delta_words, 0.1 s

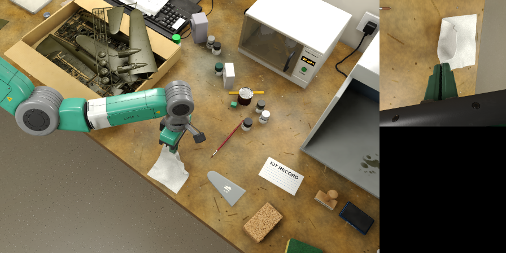R -36 966 455, -8 98 -16, -44 -18 -88, 2. Camera 1048, 1 88 48, 100 -1 0

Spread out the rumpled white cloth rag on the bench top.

R right 17 down 13 away 34 tipnear 2 tipleft 1 close 1
